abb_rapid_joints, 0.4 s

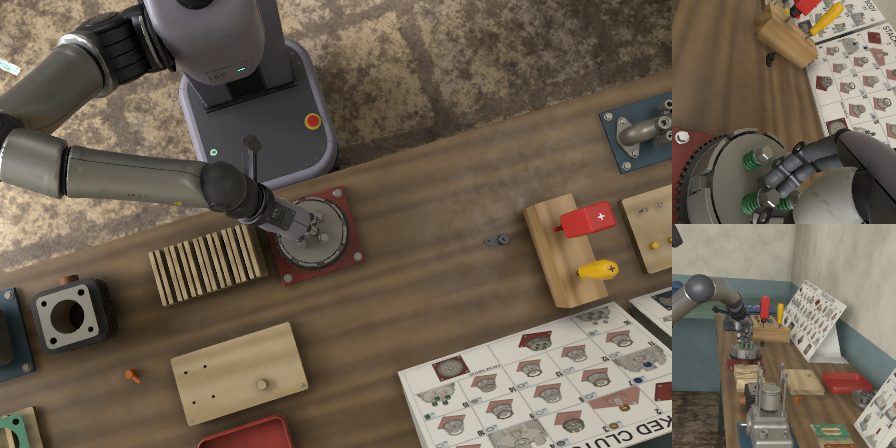R joints 140 35 57 122 -74 -39 32, 415 34 119, -1 0 -100, 66 75 0, 17, tips 13 24 105, 20 53 105, 6 54 105, -8 34 53. Torso joints 621. Base. Camera 548 61 1122, -11 3 -99, 31 95 0
MoveAbsJ [139.9,35.4,57.5,121.8,-74.5,-38.9,32.2], vmax, fine, tool0;
g_MoveTo 17.0;
Set_thumb [12.6,24.2,104.8];
Set_index [20.3,53.4,104.9];
Set_middle [5.7,54.2,105.1];
Set_ring [-8.2,34.4,53.0];
Set_torso [621.5];
Set_base [0.0,0.0,0.0];

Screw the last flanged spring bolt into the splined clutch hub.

MoveAbsJ [113.9,37.2,79.4,101.9,-45.5,-62.4,-45.4], vmax, fine, tool0;
g_MoveTo 16.8;
Set_thumb [12.5,24.3,104.8];
Set_middle [5.4,54.7,105.1];
Set_ring [-8.2,33.9,55.0];
Set_torso [620.1];
Set_base [0.0,0.1,0.0];
